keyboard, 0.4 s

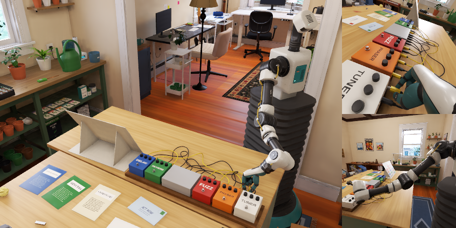R 372 1005 1061, -14 93 -33, -84 7 54, 0, tips 14 36 123, 16 58 126, 6 44 66, -10 41 58, -21 40 53. Base. Camera 1051, 0 48 88, 100 0 0

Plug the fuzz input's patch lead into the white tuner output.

> a3 s4 middle 0 1 -1 ring 0 1 -1 little 0 1 -1
